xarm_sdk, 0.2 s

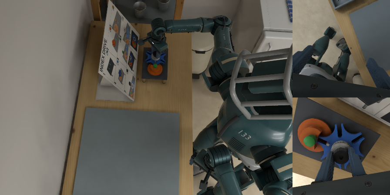R 206 -550 102, 0 0 -100, 26 -96 0, 29. L 273 117 289, 0 0 -100, 50 -87 0, 110. Base. Camera 606 315 1460, -18 -42 -89, -94 34 3
right.set_servo_cartesian([205.5, -550.3, 102.3, -180.0, -0.2, 15.2])
right.set_gripper_position(221)
left.set_servo_cartesian([273.2, 116.9, 288.8, 179.9, 0.2, 30.1])
left.set_gripper_position(850)
base.move(0.0, 0.0, 0.0)

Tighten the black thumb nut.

right.set_servo_cartesian([204.3, -551.0, 103.3, -180.1, -0.1, 15.7])
right.set_gripper_position(314)
left.set_servo_cartesian([273.0, 116.7, 288.9, 179.9, 0.2, 30.1])
base.move(0.1, 0.0, 0.0)
